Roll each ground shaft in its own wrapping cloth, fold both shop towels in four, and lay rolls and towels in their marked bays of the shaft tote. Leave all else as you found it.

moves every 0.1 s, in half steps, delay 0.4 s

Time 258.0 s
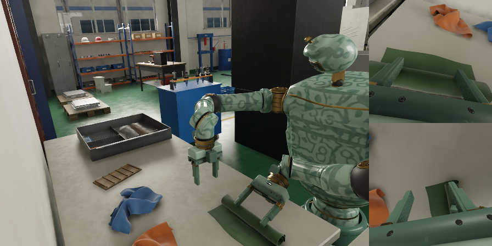C519 R512617434500600500584500554068e523567506 L541631406424544452447501585100e602580367

L485512489
L482512488
L482512488
L482514488
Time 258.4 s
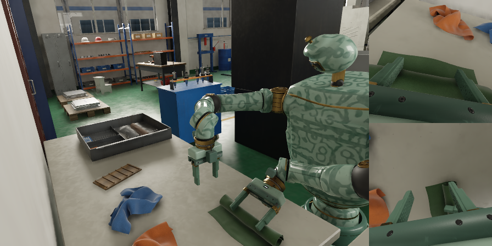C519 R512617434500600500584500554068e523567506 L537632403424544452447501584100e602580367

L483512489
L485512489
L482512488
L482514488
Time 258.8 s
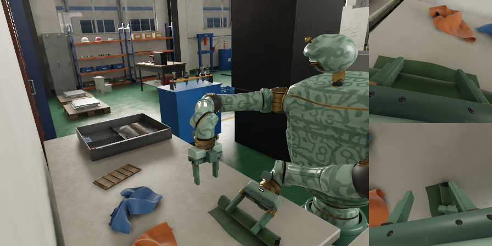C519 R512617434500600500584500554068e523567506 L533633401424544452447501584100e602579366

L482514488
L483512489
L483512489
L482512488
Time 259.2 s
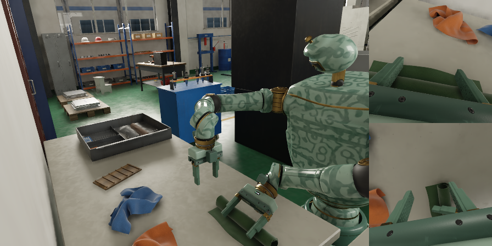C519 R512617434500600500584500554068e523567506 L529634398424544452447501585100e602578366

L482514488
L483512489
L492510495
hold
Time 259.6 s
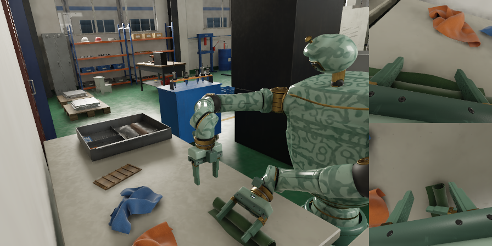C519 R512617434500600500584500554068e523567506 L525635396424545452447501585100e601578367

hold
L500502500
L500504500
L499502498
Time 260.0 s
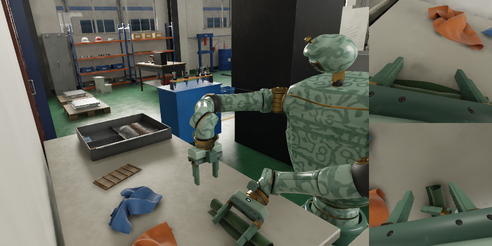C519 R512617434500600500584500554068e523567506 L522637393425545452447501585100e601578367

hold
L499498498
L497494499
L497490499
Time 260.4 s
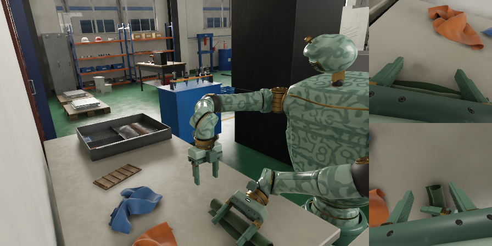C519 R512617434500600500584500554068e523567506 L521637393425545452447501585100e601578367

L500484500
L508480505
L517478511
L525480514
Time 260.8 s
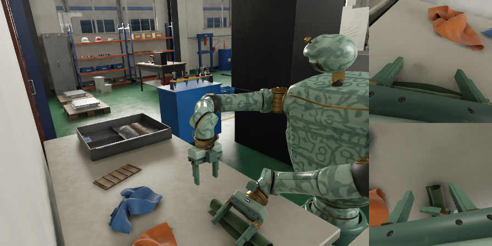C519 R511617434500600500584500554068e523567506 L521636393425545452447501585100e601578367

L527482515
L527484515
L523488515
L514492509
